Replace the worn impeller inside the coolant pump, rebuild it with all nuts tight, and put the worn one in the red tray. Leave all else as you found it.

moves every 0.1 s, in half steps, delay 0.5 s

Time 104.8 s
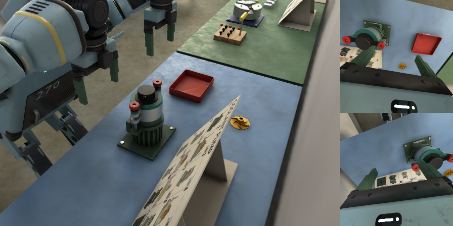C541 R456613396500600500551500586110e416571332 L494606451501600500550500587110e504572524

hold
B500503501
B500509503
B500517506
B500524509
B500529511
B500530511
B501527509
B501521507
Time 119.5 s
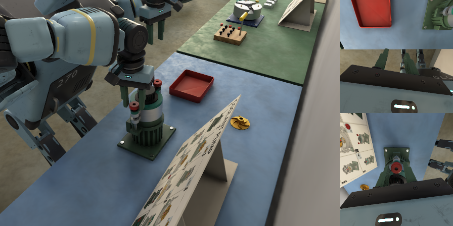C541 R477631403500600500403500523037e422559353 L488617483500600500436500423042e516590550

R500500502500456500500e516546474
R500500500500418500500e522568463
R500500500500400500500
R500500502500396500500
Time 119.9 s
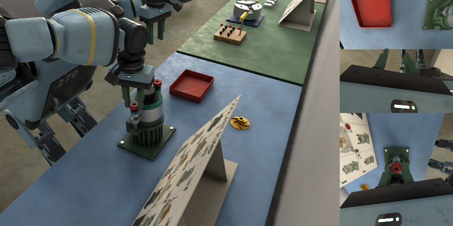C541 R477631403500600500403500523028e422559353 L488617484500600500436500423042e516590550

R500500502500394502500
R500500502500394502500
R500500500500396502500e507520493
R498500500500396500500
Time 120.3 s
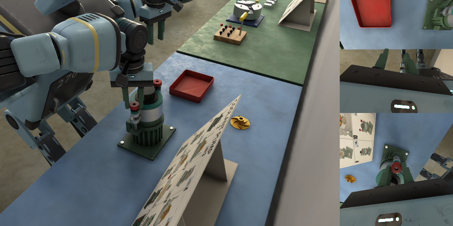C541 R477631403500600500404500473028e425569348 L488617483500600500436500423042e516590550

R498500500500396500500
R498500500498396500500
R498500500498396500500e509520497
R498500500498396502500e506508501
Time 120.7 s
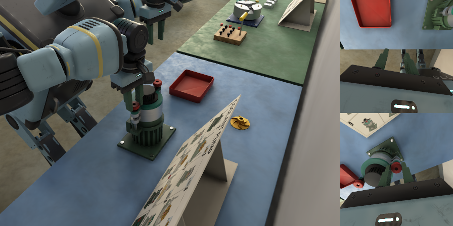C541 R477631403500600500442500418028e427574346 L488617483500600500436500423042e516590550

R498500500498394502500
R498500500498394500500e504510499
R498500498498396500500
R498500498498396500500
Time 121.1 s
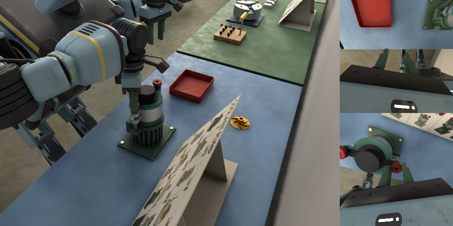C541 R477631403501600500516500401028e428579344 L488617484500600500436500423042e516590550

R498500498498396500500
R500500498498396500500e506516499
R500500498498394500500
R500500498498394500500
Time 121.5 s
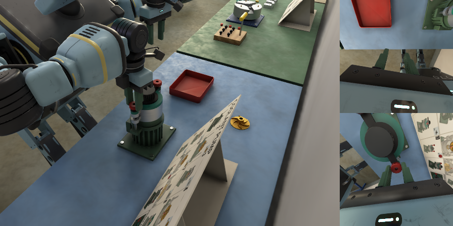C541 R477631404500600500586500449028e429582344 L488617484500600500436500423042e516590550

R500500498500396500500
R500500498500396500500e504516499
R500500498498396500500
R500500498498396500500
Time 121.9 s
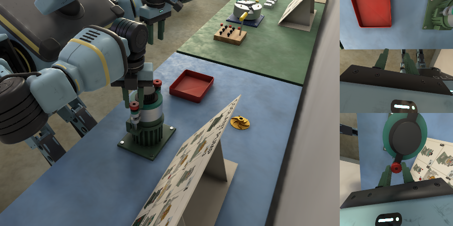C541 R477631404500600500597500524028e431587343 L488617484500600500436500423042e516590550

R500500498498396500500e504510501
R502500500498396500500e499486504
R502500500498396500500
R502500500498402500500e500504498
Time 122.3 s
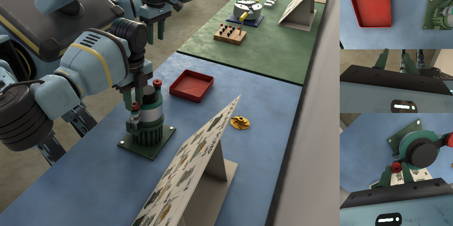C541 R477631403500600500561500580028e432590343 L488617484500600500436500423042e516590550

R502500500498438500500
hold
hold
hold
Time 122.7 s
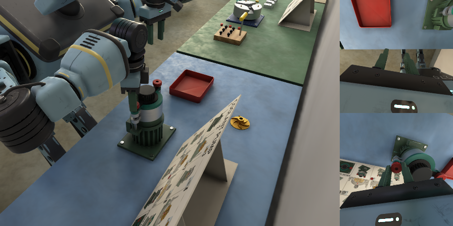C541 R477631403500600500488500599028e432591343 L488617483500600500436500423042e516590550

R502500500500500500510
R502500500500500500508
hold
hold
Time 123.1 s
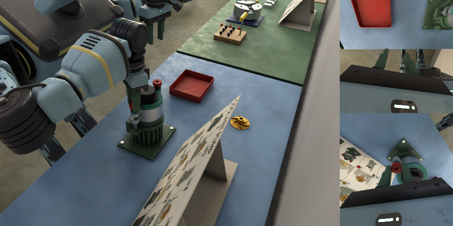C541 R477631403500600500453500588028e433592343 L488617483500600500436500423042e516590550

R498500500500524498500
R498500500500568498500
R500500500500602500500
R500500500500612502500e495476503
R500500500500612500500
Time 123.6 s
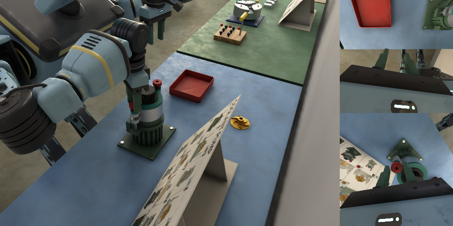C541 R477631403500600500452500588036e433592343 L488617484500600500436500423042e516590550

R500498500500612498500
R500500500502612500500e490476500
R500500500502612500500
R500500500500614500500
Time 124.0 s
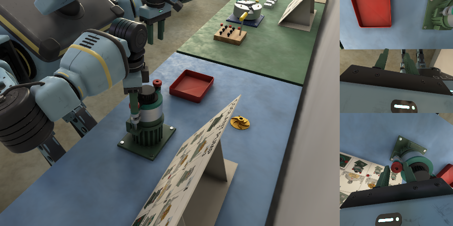C541 R477631403500600500505500600036e432589343 L488617483500600500436500423042e516590550

R500500500500612500500
R500500502500612498500e491478503
R500500500500612498500
R500500500500612500500e491474505
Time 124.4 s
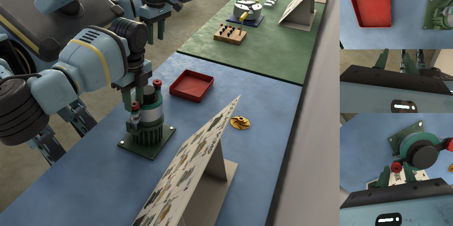C541 R477631403500600500577500564036e430584343 L488617483500600500436500423042e516590550

R500500500502612500500
R500500500502612498500
R500500500500612500500e491474507
R500498500500612500500
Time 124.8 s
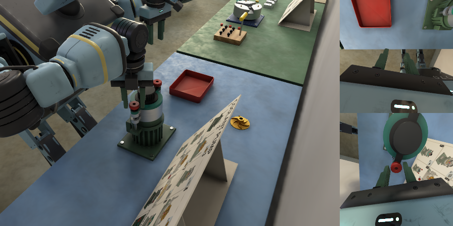C541 R477631403500600500600500496036e429581344 L488617483500600500436500423042e516590550

R500500500500612500500e490470511
R500500500500612500500
R500500500500614498500
R500500500500612498500e490470512
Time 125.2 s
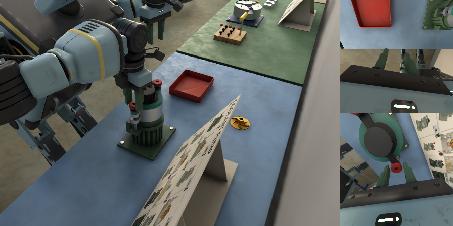C541 R477631403500600500556500417036e427575345 L488617483500600500436500423042e516590550

R500500500500612500500
R500498500500612500500
R500500500502612500500e487468516
R500500500502612498500
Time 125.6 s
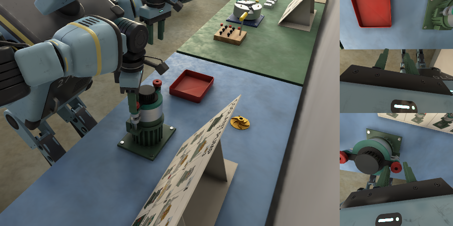C541 R477631403500600500486500401036e425570347 L488617484500600500436500423042e516590550

R500500500500612498500
R500500500500586500500
R500500500500542500500
R500500498500512500500
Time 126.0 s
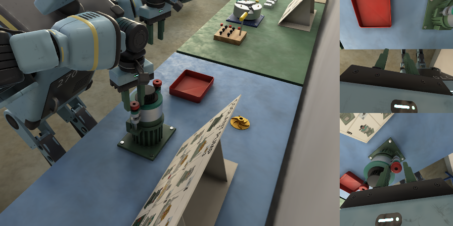C541 R477631403500600500412500453036e423562351 L488617484500600500436500423042e516590550

hold
R500498500
R500498500500500500464
R500500500
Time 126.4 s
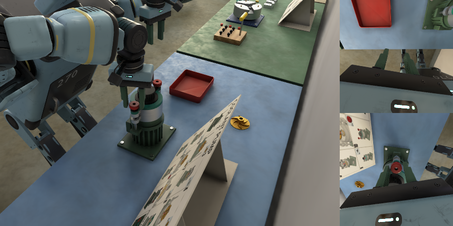C541 R477631403500600500402500520036e421557354 L488617484500600500436500423042e516590550

hold
hold
R500500500500474500500
R500500500500430502500
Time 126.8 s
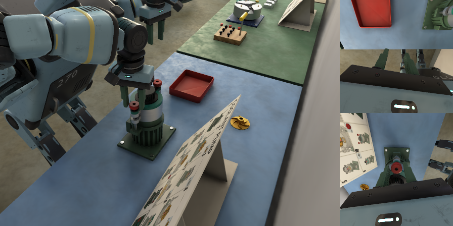C541 R477631403501600500402501522036e421557354 L488617483500600500436500423042e516590550

R500500500500398502500
R500500500500388502500
R500500502500388502500
R500500502500388502500
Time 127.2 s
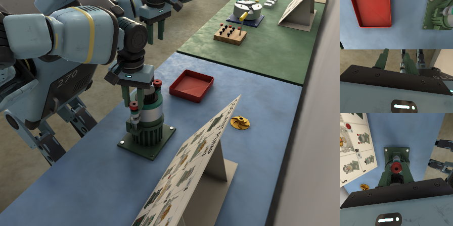C541 R477631403501600500402501520028e421558353 L488617484500600500436500423042e516590550

R498500500500388502500
R498500500500388502500e510526489
R498500500500388502500
R498500500500388502500
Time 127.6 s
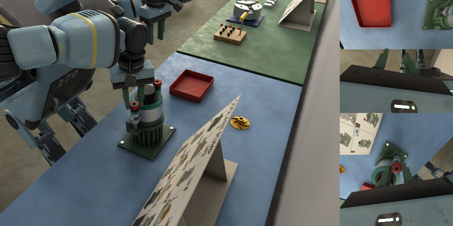C541 R477631403500600500409500458028e423564350 L488617483500600500436500423042e516590550

R498500500500388502500e509524493
R498500500500388500500
R498500500500388500500
R498500500500388500500e509524495
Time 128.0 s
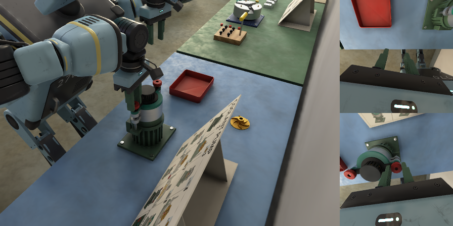C541 R477631403500600500469500405028e425571347 L488617484500600500436500423042e516590550

R498500498498386500500
R498500498498386500500e509522497
R498500498500388500500
R500500498500388500500e505516497
